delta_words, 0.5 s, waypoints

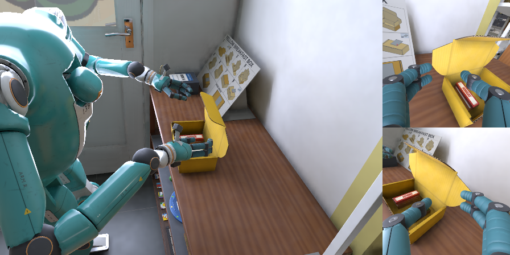R 76 593 694, 65 28 71, 76 -28 -59, 50, tips 0 -35 146, 12 33 147, -12 33 147. L 27 607 1007, 92 25 -32, -30 -13 -95, 50, tips 0 34 145, 12 -33 146, -12 -33 146. Base. Camera 1533, 5 61 79, 100 -8 0

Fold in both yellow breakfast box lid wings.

R right 8 down 11 near 11 tipaway 18 cw 15 tipleft 15 close 1t500500500i500501500m500500500 L right 0 open 1t500500500i500500500m500500500 B500500500
